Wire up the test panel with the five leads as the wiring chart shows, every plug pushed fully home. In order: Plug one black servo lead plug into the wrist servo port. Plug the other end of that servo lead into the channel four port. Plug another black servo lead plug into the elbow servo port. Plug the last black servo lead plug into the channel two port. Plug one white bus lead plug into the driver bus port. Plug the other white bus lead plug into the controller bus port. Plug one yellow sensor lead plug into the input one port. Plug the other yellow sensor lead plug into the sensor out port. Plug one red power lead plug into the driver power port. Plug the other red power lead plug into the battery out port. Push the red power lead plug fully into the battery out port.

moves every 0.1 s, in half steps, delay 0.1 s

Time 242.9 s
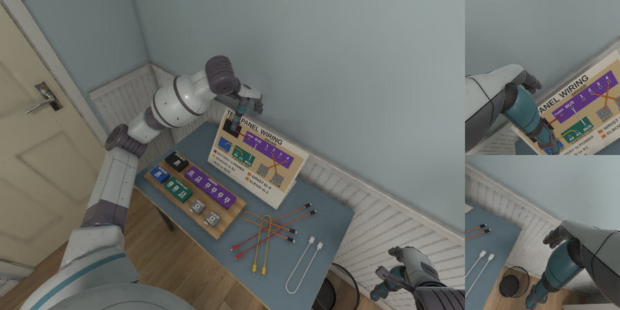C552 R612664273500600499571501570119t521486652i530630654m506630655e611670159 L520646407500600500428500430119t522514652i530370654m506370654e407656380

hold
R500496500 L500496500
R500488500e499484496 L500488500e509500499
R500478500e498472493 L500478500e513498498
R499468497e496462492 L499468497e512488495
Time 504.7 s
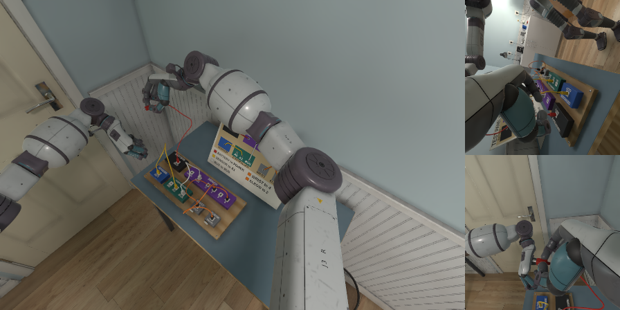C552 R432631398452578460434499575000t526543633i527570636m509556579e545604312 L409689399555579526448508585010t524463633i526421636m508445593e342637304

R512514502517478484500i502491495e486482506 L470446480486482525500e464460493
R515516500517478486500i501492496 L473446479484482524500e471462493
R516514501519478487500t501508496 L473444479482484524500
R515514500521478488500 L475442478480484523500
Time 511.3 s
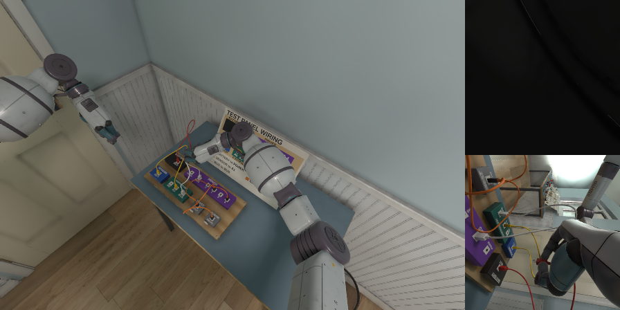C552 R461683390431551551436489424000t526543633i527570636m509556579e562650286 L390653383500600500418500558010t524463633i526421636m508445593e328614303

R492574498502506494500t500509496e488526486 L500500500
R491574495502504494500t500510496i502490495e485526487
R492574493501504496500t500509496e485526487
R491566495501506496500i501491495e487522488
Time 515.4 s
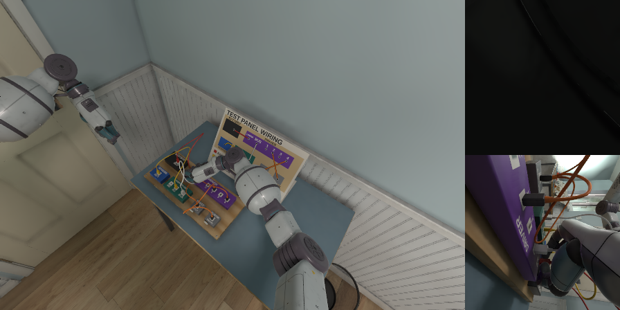C552 R458715388436556553431489428000t523543632i527573635m509554587e552662282 L390653383500600500418500558010t524463633i526421636m508445593e328614303

R500490500t501498501i499504500m500500505
R502482501t500499500i500502500e511490504
R501478503t500501500i500499500
R499476502
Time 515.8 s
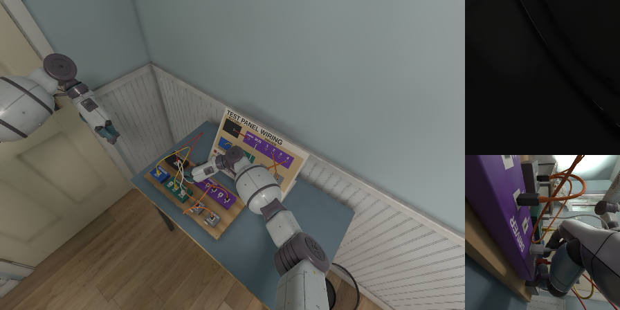C552 R458713388436556553431489428007t525539634i526579635m509555593e554661282 L390653383500600500418500558010t524463633i526421636m508445593e328614303

R499482502t500501500
R499490502t499502500i500498500
R497496501t500505500i501495500
R497500501i501495500
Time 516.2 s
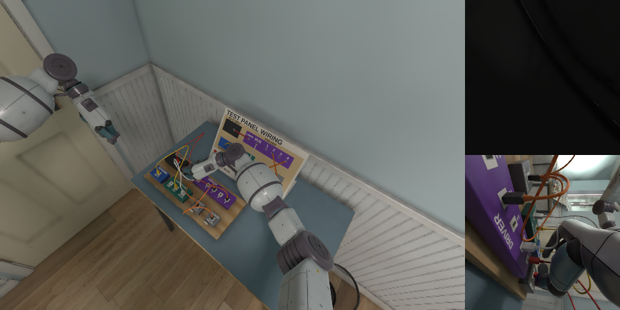C552 R458709388436556553431489428005t524540634i526577636m509555593e555660282 L390653383500600500418500558010t524463633i526421636m508445593e328614303

Rt500504500i501495500
R497502501t500503500i501495500
Rt499503500i500495500
Rt500504500i500495500
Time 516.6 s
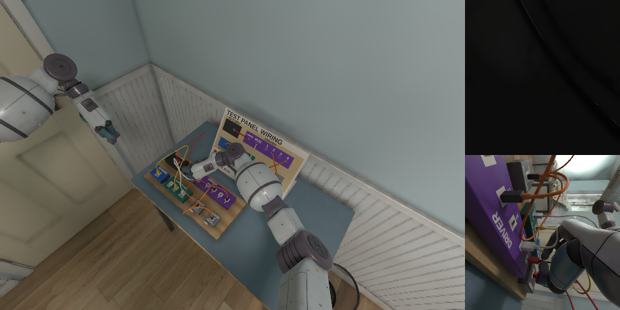C552 R457709389436555553432489428000t524546634i528570636m509555593e554660283 L390653383500600500418500558010t524463633i526421636m508445593e328614303

Rt500501500i500499500
R502502501t501507496i501493496m500499498
R503504499t502515491i503486491m500499496
Rt503520488i504481488
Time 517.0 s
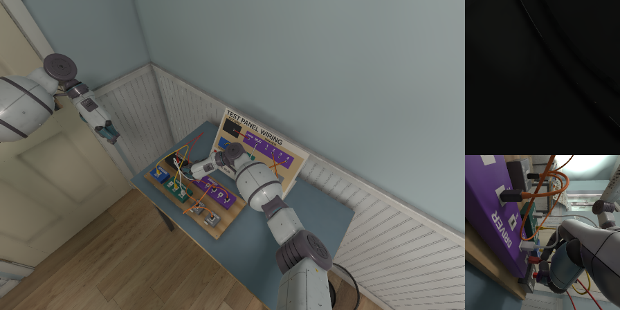C552 R457709389436555553432489428000t524547634i527568636m509555593e554660283 L390653383500600500418500558010t524463633i526421636m508445593e328614303

R501508498m500500496
R500510500m500500496
R502514501m500500496
R502520501m500500496
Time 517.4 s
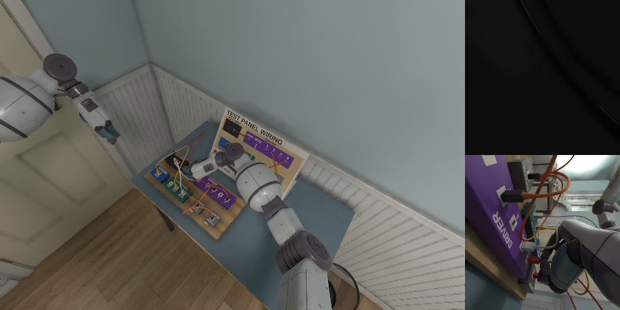C552 R457709389436555553432489428000t523549633i528566635m509554588e554660283 L390653382500600500418500558010t524463633i526421636m508445593e328614303

R502522501m500500496
R502524501
R502518501m500500496
R502520501
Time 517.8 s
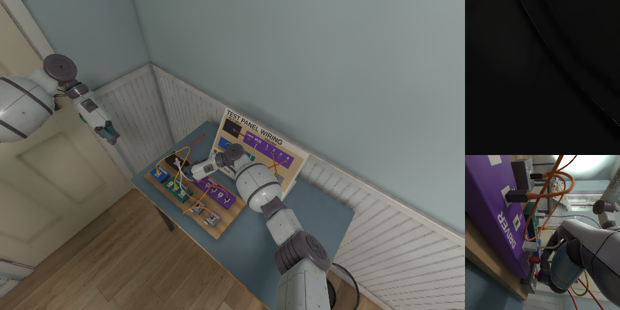C552 R457711389436555553432489428000t523549633i528566635m509554583e553660283 L390653382500600500418500558010t524463633i526421636m508445593e328614303

hold
Rm500501498
hold
hold
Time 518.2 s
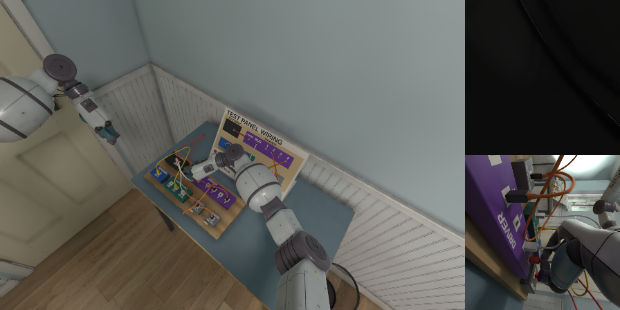C552 R457711389436555553431489428000t523549633i528566635m509555579e553660283 L390653382500600500418500558010t524463633i526421636m508445593e328614303

L501500504
R502518501
R500512500
R500508500t504515491i503485491m500500501
R500504500t503505496i501496496m500499506
R500504500502500501500t502492501i499509500m500500507
Rt501488502i498513501m500498510
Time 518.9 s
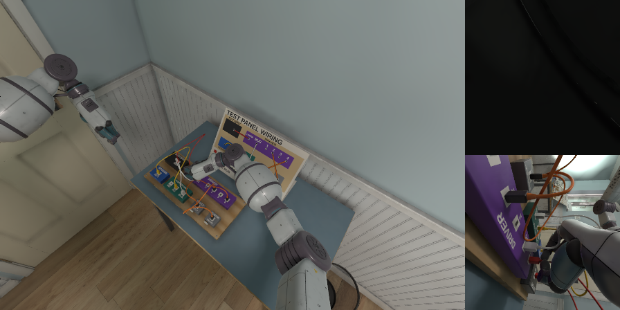C552 R457711389436556553431489428000t523549633i528566635m509555580e554660282 L391653383500600500418500558010t524463633i526421636m508445593e328614303

R500502500t501487503i498514502m500500509
Rt501489502i499508501
Rt500497499i500502500
R500500500t500501499
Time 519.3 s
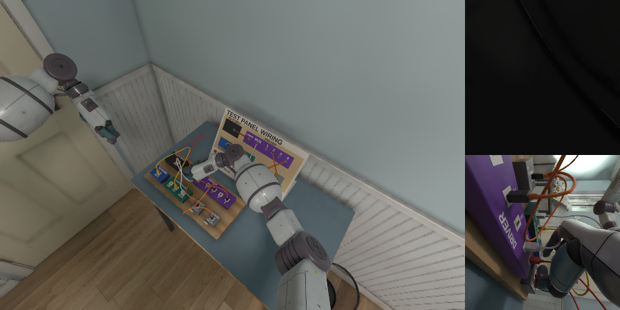C552 R457711389436555553431490428011t524536635i526581636m509554592e554661282 L391653383500600500418500558010t524463633i526421636m508445593e328614303

Ri500499500
hold
R508494496
R519480487e533492489
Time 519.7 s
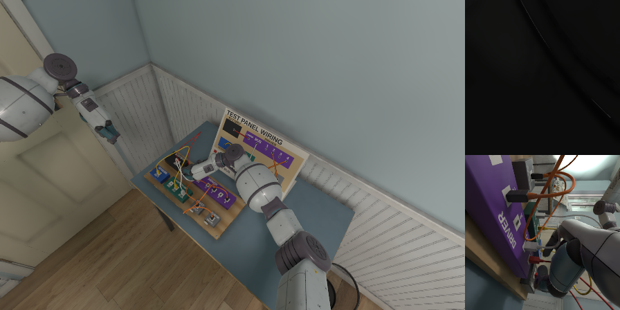C552 R457711389436555553432490428010t524536634i526580635m509554592e554661282 L391653383500600500418500558010t524463633i526421636m508445593e328614303

R529458480
R534436477
R533420481
R528410490e547468498
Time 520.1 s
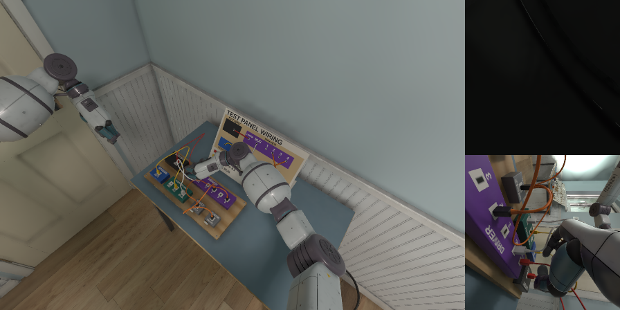C552 R463702385436555554431490428010t524536634i526580635m509554592e563658279 L391653383500600500418500558010t524463633i526421636m508445593e328614303

R521408498499502502500e544462501
R521408500499508502500
R522410496500514500500
R528408492500516500500
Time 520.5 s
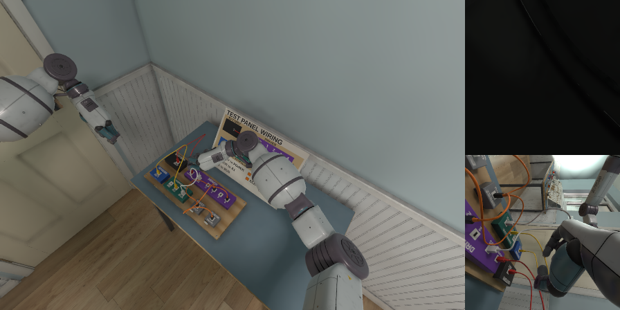C552 R469681384438555556429490430010t524536634i526580635m509554592e573651278 L390653383500600500418500557010t524463633i526421636m508445593e328614303

R534410485499516502500e556466480
R542416479499516502500e561464473
R549426471499516502500e564466461
R557434463499516502500
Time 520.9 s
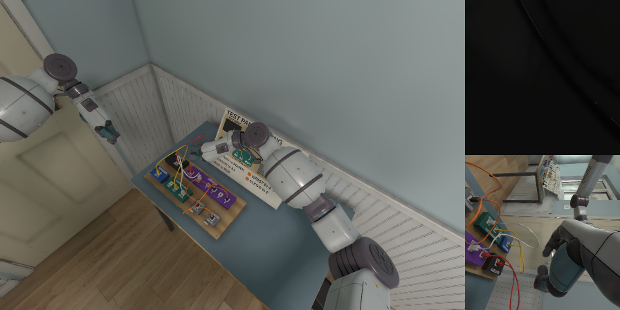C552 R476662381446555563420490441010t524536634i526580635m509554592e586644273 L390653383500600500418500558010t524463633i526421636m508445593e328614303

R564446457499516502500
R568456450502516501500
R566468449502516501500e565474430
R560478454499514502500e559474432
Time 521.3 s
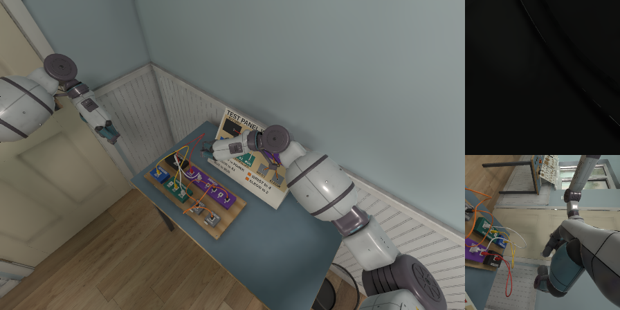C552 R490649372455555570413490452010t524537634i526580635m509554592e601637261 L390653383500600500418500558010t524463633i526421636m508445593e328614303

R550488461499510502500
R539494470
R525500480500502500500
hold
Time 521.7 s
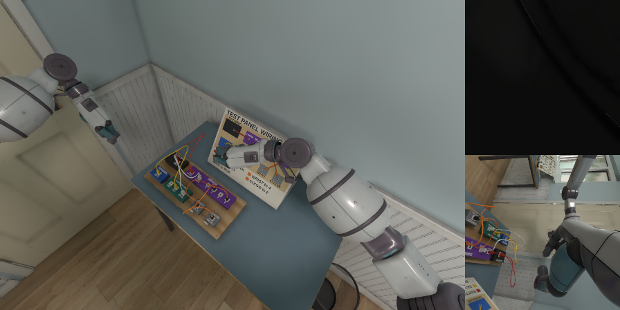C552 R502646363460555574409489459010t524537634i526580635m509554592e611633248 L391653382500600500418500557010t524463633i526421636m508445593e328614303

hold
hold
hold
L511514512503502497500t500497500i500503500
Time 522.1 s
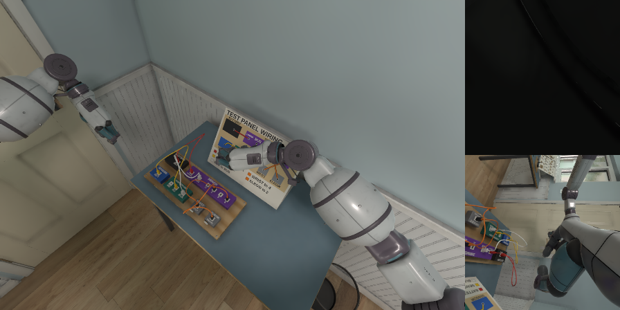C552 R503645363461555574409489459010t524537634i526580635m509554592e612632246 L390653383500600500418500558010t524463633i526421636m508445593e328614303

L524528524509506492500t500498500i500502499
L534544531515510486500t501493498i501507497m500501497
L537552537519514481500t500499500i500501500m501500500
L539558537520516477500t500498499i500503499
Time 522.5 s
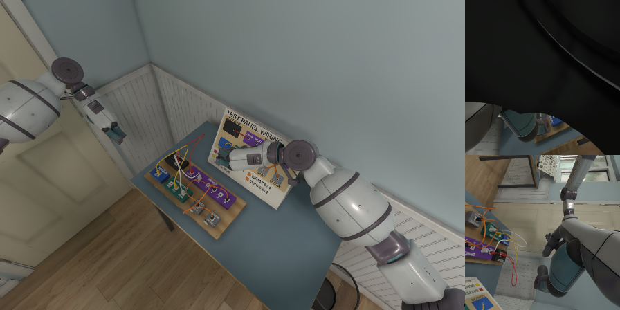C552 R503646363461555574409489459010t524537634i526580635m509554592e612632246 L395658387507600506421502561006t524461633i526424634m508446592e331618304

L541556538520516475500t500494498i501506498m500500498
L541560536520514475500t500502501i500499501m500500501e524532505
L540562533520514475500t500502502
L541562531520516475500m500500502
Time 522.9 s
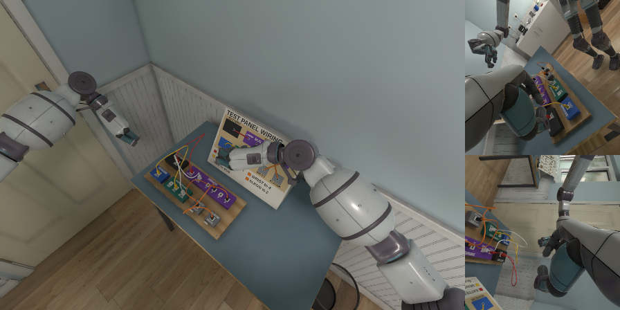C552 R503645363461555574409490459010t524537634i526580635m509554592e612632247 L405671396526595518429506570000t524456631i527428633m509446591e337625306

L541564529519516472500
L542566528517514472500
L541566523517514472500
L542566519515516473500
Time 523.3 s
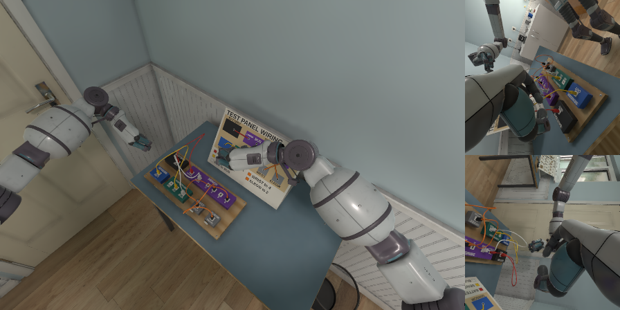C552 R503646363461555574409490459010t524537634i526580635m509554592e612632247 L415685403547585525440510579005t524460634i527424635m509446593e346635308

L544568514513514473500
L550568509511512476500e555532513
L552568501510510482500e551528510
L551556491505504489500e538528499
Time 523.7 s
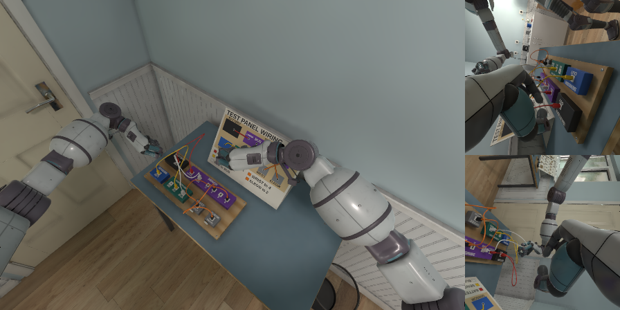C552 R503646363461555574409490459010t524537634i526580635m509554592e612633247 L426699406566570526452513587005t524460634i527424635m509446593e359643311

L548546481e520528489
L538528478e504522487
L527516481e495516488
L514506490
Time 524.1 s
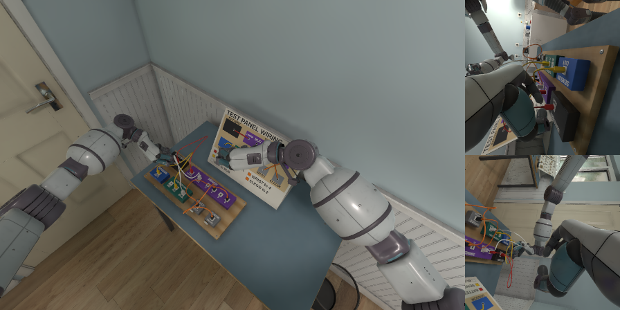C552 R503646363461555574409489459010t524537634i526580635m509554592e611632246 L436709403570566526454514588005t524460634i527424635m509446593e365649310

hold
hold
hold
hold
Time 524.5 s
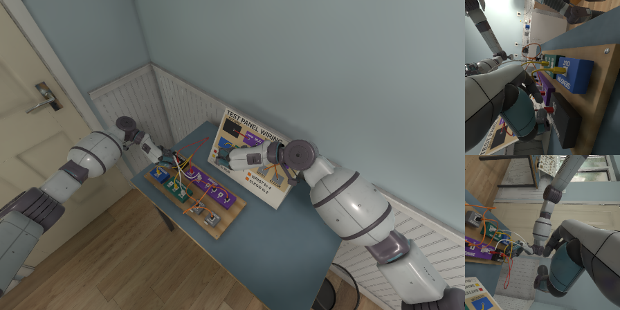C552 R503645363461555574409489459010t524537634i526580635m509554592e611632246 L438710402570566527454513588005t524460634i527424635m509446593e364650309

L500500500
hold
hold
hold
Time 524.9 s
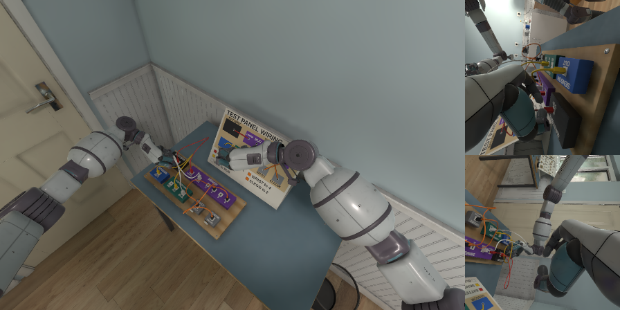C552 R503646363461555574409489459010t524537634i526580635m509554592e611632246 L438710402570566527454513588005t524460634i527424635m509446593e364650309

L504500501
L506500502
L511500505
L517500507
L519500508
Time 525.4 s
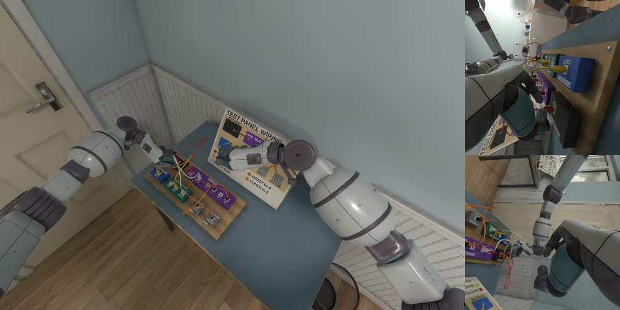C552 R503646363461555574409489459010t524537634i526580635m509554592e611632246 L439710402570566527454514588005t524460634i527424635m509446593e365650310

L517502507
hold
L504500501
hold
